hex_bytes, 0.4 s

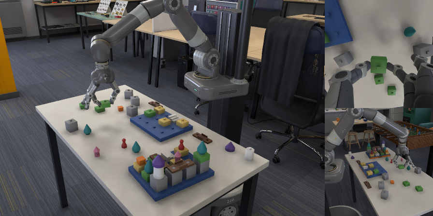R -287 571 1326, -1 100 0, -93 -1 -37, 38, tips 0 -33 176, 30 95 176, 0 29 178, -30 102 174. Base. Camera 684, 0 42 91, 100 0 0

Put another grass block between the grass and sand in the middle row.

9D44877F88098056A3D7D800800800800800800800800800800800800800800800
